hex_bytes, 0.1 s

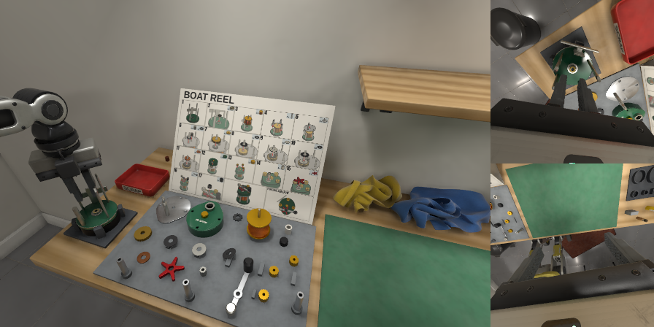R 396 119 159, 0 100 0, 97 0 -23, 110. L -367 377 409, 0 100 0, 86 0 50, 21. Base. Head 13 36. Camera 481, 0 58 81, 100 0 0

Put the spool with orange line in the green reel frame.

8008008008008008000007E68366F0800800800D00800800800800800
